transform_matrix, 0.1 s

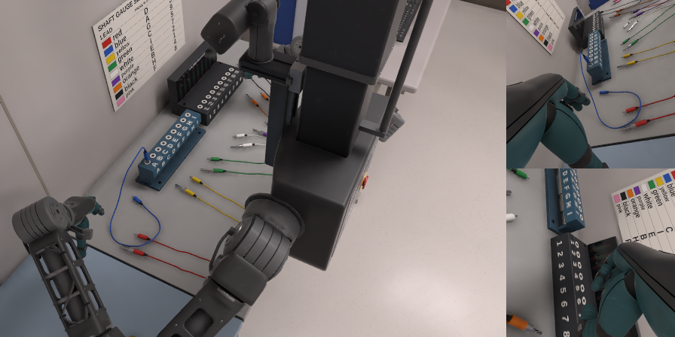R 403 -519 136, 50 -25 -83, 63 76 15, 12, tips 18 28 106, 17 66 108, 7 43 74, -10 40 66. L 444 287 226, 0 0 -100, -34 94 0, 96, tips 15 12 123, 21 -106 124, 4 -106 125, -13 -107 122. Base. Camera -126 666 1148, 26 -60 -76, -90 -43 3
right matrix: -0.594 0.633 0.496 0.403 0.600 0.760 -0.251 -0.519 -0.536 0.149 -0.831 0.136; gripper: 0.012; thumb: 0.018 0.028 0.106; index: 0.017 0.066 0.108; middle: 0.007 0.043 0.074; ring: -0.010 0.040 0.066
left matrix: -0.939 -0.345 0.000 0.444 -0.345 0.939 0.001 0.287 0.000 0.001 -1.000 0.226; gripper: 0.096; thumb: 0.015 0.012 0.123; index: 0.021 -0.106 0.124; middle: 0.004 -0.106 0.125; ring: -0.013 -0.107 0.122
base: 0.000 0.000 0.000

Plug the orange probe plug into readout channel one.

right matrix: -0.589 0.569 0.574 0.396 0.483 0.817 -0.314 -0.562 -0.648 0.092 -0.756 0.114; index: 0.017 0.067 0.107; ring: -0.010 0.041 0.065
left matrix: -0.939 -0.345 0.000 0.444 -0.345 0.939 0.003 0.287 -0.001 0.002 -1.000 0.225
